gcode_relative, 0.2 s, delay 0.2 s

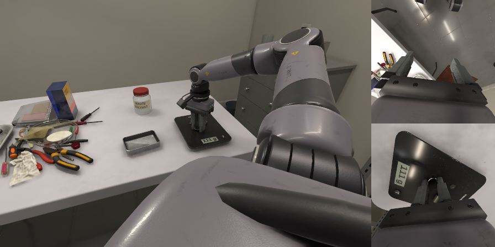R 318 -632 32, 0 0 -100, 99 -14 0, 24. L 403 -6 292, 0 0 -100, 0 100 0, 94. Camera 98 -80 434, 37 -75 -55, -89 -45 0

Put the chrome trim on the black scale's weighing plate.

T1 G91 G1 X0.0 Y0.0 Z0.0 A0.0 B0.0 C0.0 S37.5
